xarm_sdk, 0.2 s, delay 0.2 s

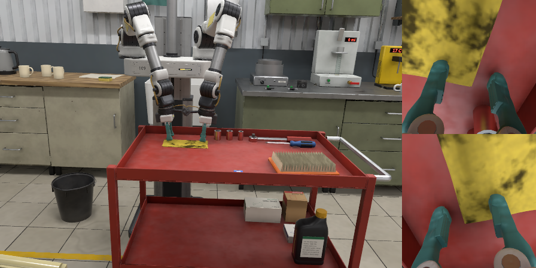R 413 45 848, 0 14 -99, 100 0 0, 44. L 413 181 847, 0 -10 -99, -100 0 0, 44. Camera 1720 195 1252, -96 -2 -29, -3 100 3
right.set_servo_cartesian([412.6, 45.3, 847.7, 179.7, -8.1, 90.0])
right.set_gripper_position(515)
left.set_servo_cartesian([413.1, 181.1, 846.9, -179.8, -6.0, -90.3])
left.set_gripper_position(523)

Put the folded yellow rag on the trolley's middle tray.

right.set_servo_cartesian([428.0, 37.6, 897.3, 179.8, -8.2, 90.0])
right.set_gripper_position(845)
left.set_servo_cartesian([428.4, 187.1, 896.9, -179.8, -6.0, -90.3])
left.set_gripper_position(850)
